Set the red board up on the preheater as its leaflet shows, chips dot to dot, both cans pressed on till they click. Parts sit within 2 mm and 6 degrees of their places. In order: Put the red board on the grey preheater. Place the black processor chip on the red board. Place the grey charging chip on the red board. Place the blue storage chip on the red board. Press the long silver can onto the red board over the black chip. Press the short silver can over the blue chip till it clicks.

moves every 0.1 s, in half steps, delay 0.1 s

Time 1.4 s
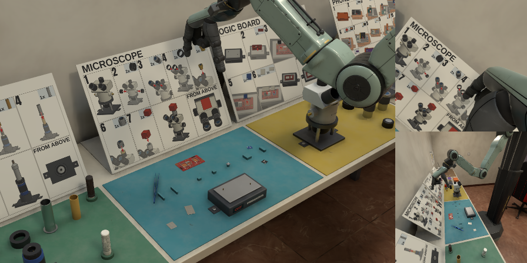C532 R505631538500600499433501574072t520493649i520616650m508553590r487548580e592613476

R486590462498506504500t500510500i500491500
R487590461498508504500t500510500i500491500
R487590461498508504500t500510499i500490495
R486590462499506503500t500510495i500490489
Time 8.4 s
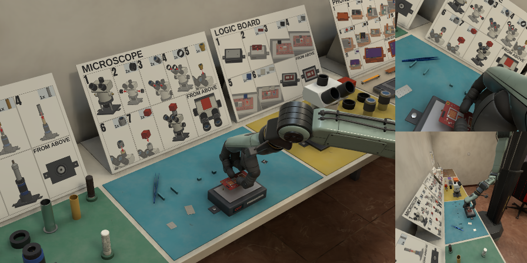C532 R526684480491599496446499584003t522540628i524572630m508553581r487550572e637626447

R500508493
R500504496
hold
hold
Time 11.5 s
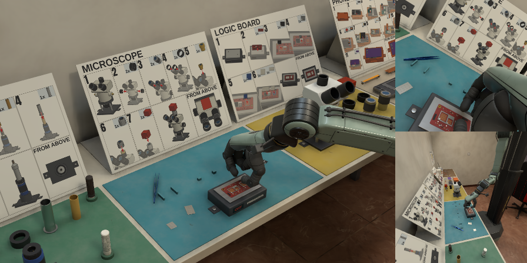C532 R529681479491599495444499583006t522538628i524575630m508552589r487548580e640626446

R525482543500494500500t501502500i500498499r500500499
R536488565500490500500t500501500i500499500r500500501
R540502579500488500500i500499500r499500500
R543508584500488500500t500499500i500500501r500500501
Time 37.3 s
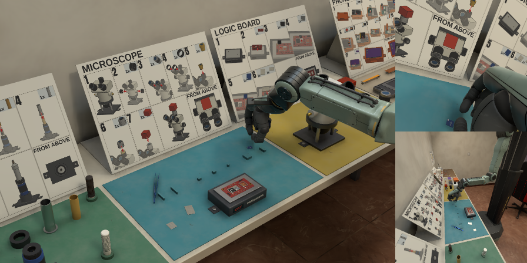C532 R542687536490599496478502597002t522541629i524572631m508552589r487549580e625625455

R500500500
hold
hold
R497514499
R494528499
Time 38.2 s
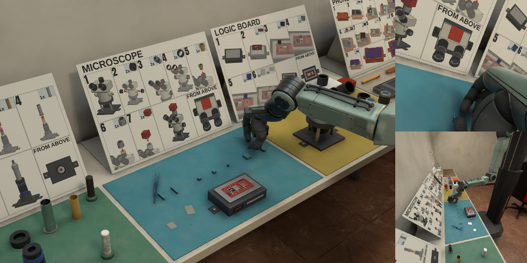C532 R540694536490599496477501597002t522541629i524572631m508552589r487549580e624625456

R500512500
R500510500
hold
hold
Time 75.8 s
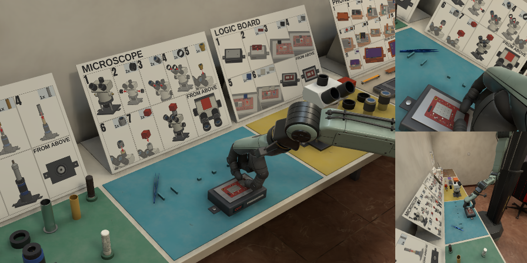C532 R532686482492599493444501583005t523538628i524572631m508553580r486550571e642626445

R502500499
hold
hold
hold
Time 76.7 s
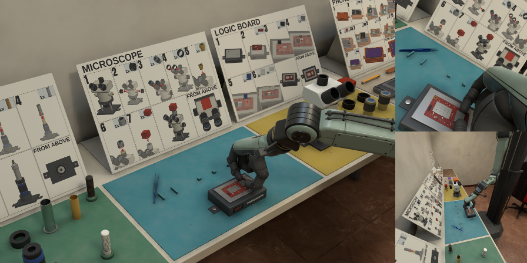C532 R532687482492599493444501583005t523538628i524572631m508553580r486550571e642626445

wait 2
Rt500501499i500498499
Rt501500500i500499500
R500496500t500499500i500501500
R500492500t500499500
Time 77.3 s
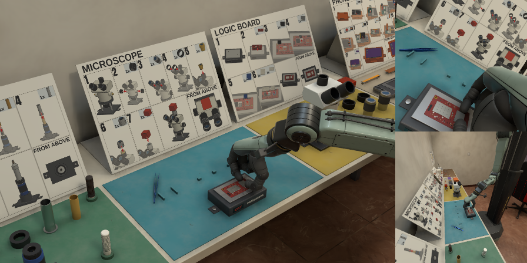C532 R532687482492599493444501583005t523538628i524572631m508553580r486550571e642626445

R506490501t499502500i500498499m500499509r500498508
R514488500t500505499i501495498m500499506r500498506
R519488500t500501500i500499500m500500507r500499506
R517492501t500503501i500497501
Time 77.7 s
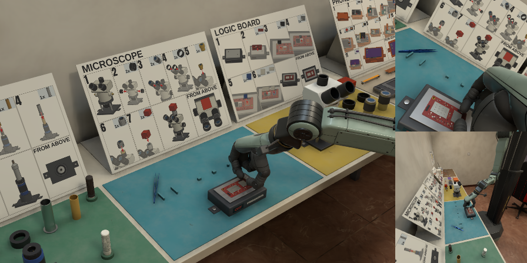C532 R533685482492599493444501583002t522540628i524571630m508552586r486548577e643625445

R512496500t500503501i500496501
R504498500t500504500
Rt500504500i501495500
Rt500504500i501495500
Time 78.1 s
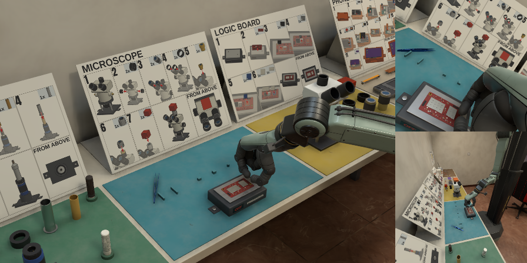C532 R536684482492599493444501583000t523544629i525566631m508552589r486548579e645625444

Rt500504500
Rt500504500
Rt500501499i500498499
R496502498t500503498i500496498m500500499r500500499
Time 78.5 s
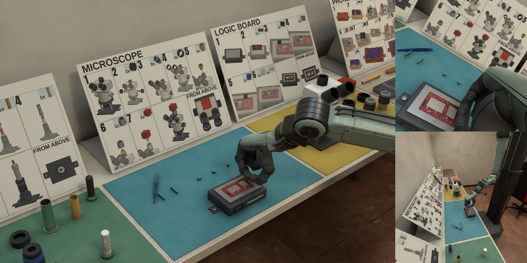C532 R536684482492599493444501583000t522547629i525563631m508552589r486548579e645625444

R491506494t501505497i501494497m500500496r500500496
R487510491t501506497i501494496
R489510493m500500496r500500496
R492510495i501495497m500500496r500500497
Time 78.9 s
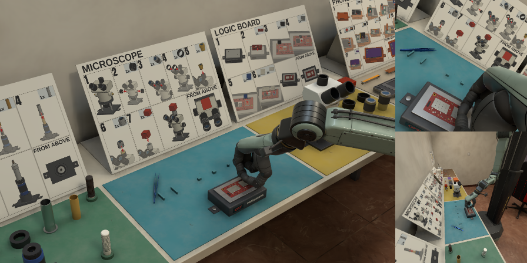C532 R534685481492599494444501583000t522548628i525562631m508552586r486548576e644625445

R499512498m500500496r500500497
R500508500m500500496r500501497
R502506499m500500496r500501497
R502502499m500500496r500501497
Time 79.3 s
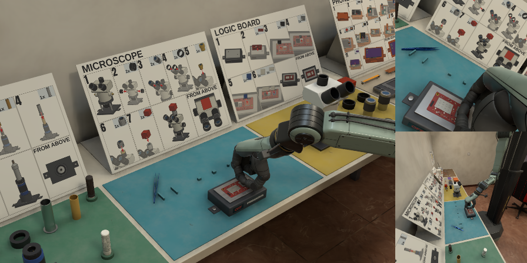C532 R533687481492599493444501583000t522548628i525562630m508553580r486549571e643625445

R502498499500500500500r500501497
R503492501m500501498r500501498
R505488504r500502498
R509488506m500501499
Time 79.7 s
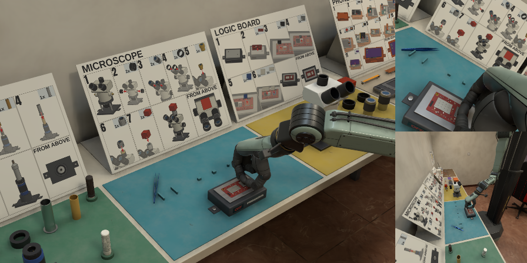C532 R534685481492599494444501583000t522548628i525562630m508553576r486551568e644625445

R513488509
R510492508
R505496504
hold
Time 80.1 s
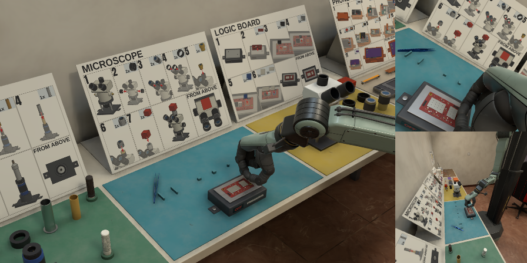C532 R536684482492599493444501583000t522548628i525562630m508554576r486552567e645625444

hold
R491502501500504500500
R483504499500510500500t500501498i500500498m500500502r500499503
R480506498500510500500t500494500i499508500m500500505r500497508
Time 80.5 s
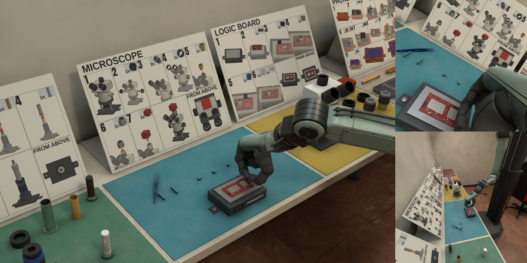C532 R535684482492599494446501584000t522548628i525562630m508554576r486552567e645625445

R484506501500508500500t500490501i498513501m500499510r500498507
R493508500t500490501i498512501m500499506r500498508
R497508499500502500500m500500503r500499506
R500510500m500500503
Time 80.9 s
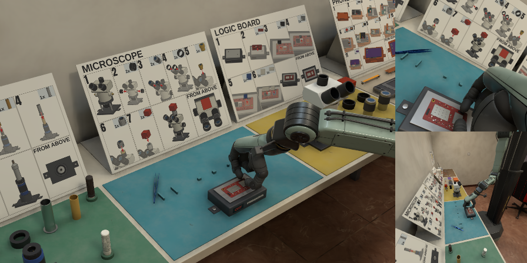C532 R532686482492599494451501587008t522537629i523576631m508553585r486548578e641626446

R500508500m500500505
hold
hold
hold
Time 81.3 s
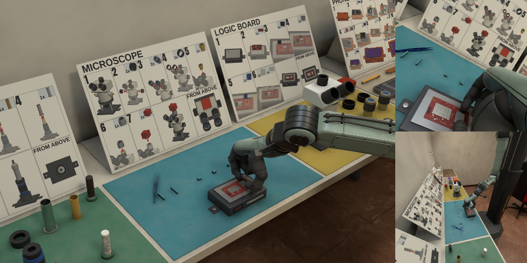C532 R532687482492599494451501587009t522536629i523576631m508553589r486548580e641626446

R502498499
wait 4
Rt500503500i501496500
Rt500505500i501495500
Ri501495500
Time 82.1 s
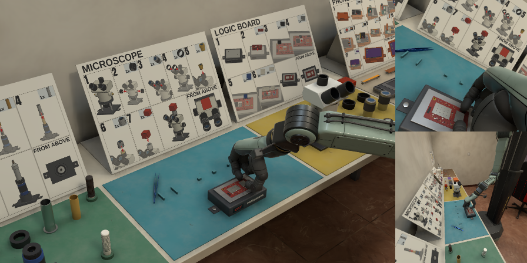C532 R532687482492599494451501587006t522538629i524574631m508553589r486548580e641626446

Rt500499500i500498500
Rt500499499i500498498m500500499r500500499
Rt500500499i500498498m500500496r500500497
Rt500502499i500497499r500500496
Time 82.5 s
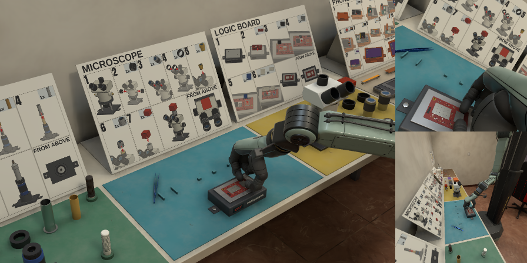C532 R532687482492599494451501587005t522538628i524572631m508553589r486548579e641626446

Rm500500496r500500496
Rm500500497r500501497
Rr500501498
Rm500500498
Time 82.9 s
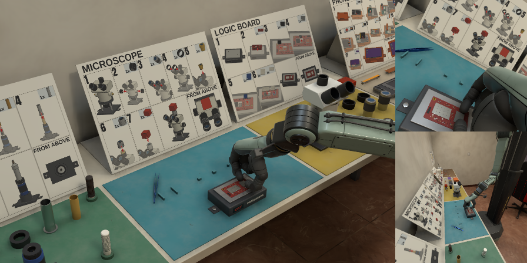C532 R532687482492599494451501587005t522538628i524572631m508553584r486549574e641626446

R500498500
R500494500
R500488500
R500484500
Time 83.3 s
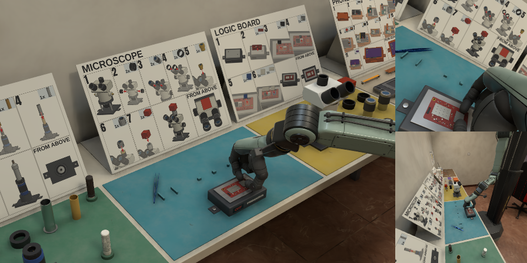C532 R532686482491599494451501587005t522538629i524572631m508553582r486549574e641626446

R500482500
R501478502
R503480501
hold
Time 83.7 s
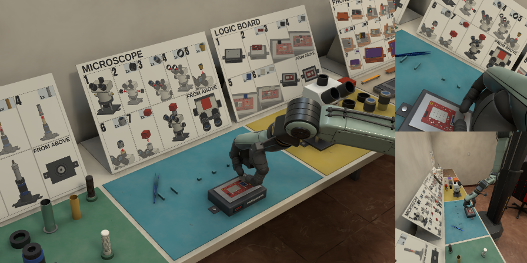C532 R532682482491599494451501587005t522538629i524572631m508553582r486549574e641626446

hold
hold
hold
R496510500500496500500
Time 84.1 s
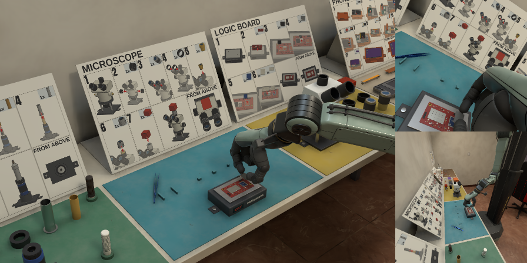C532 R532681482491599494451501587005t522538629i524572631m508553582r486549574e641626446

R494518501500492500500
R497522502500494500500
R499522503
R500512500
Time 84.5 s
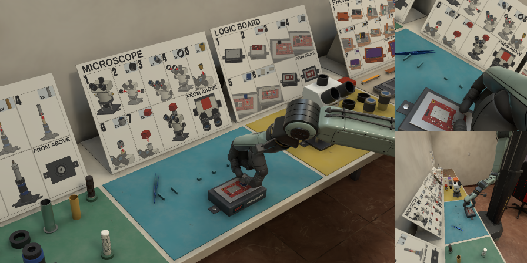C532 R531685482492599494447501585005t522538629i524572631m508553582r486549574e641626446

R500504500
hold
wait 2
R502502499
hold
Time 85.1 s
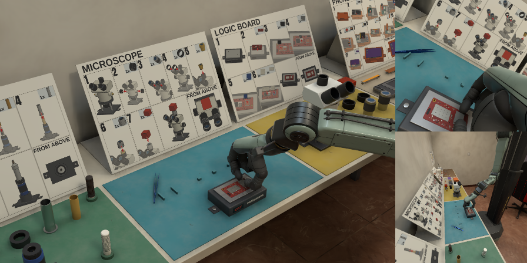C532 R531686482492599494447501585005t522538629i524572631m508553582r486549574e641626446

R501504502
hold
R500502500
hold
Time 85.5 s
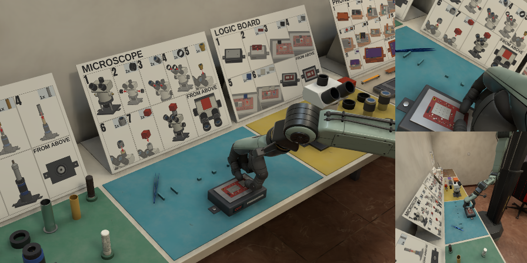C532 R532687483492599494447501585005t522538629i524572631m508553582r486549574e641626446

hold
Rt500502500
Rt500501500i500499500
R500498500t500499500i500501500
